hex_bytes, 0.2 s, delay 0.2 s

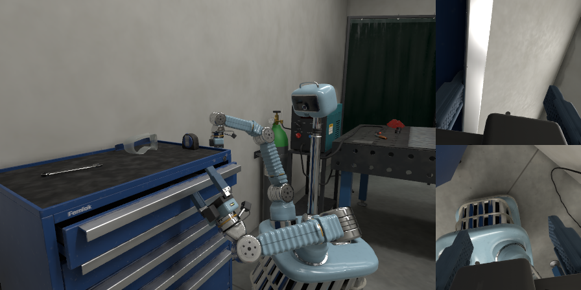R -4 350 1381, 0 100 0, -15 0 99, 94. L -54 245 722, -54 -73 41, 59 -68 -44, 94. Camera 1190, 0 19 98, 100 2 0

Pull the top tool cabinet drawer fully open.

80080080080080080000080785C7B8800800800000
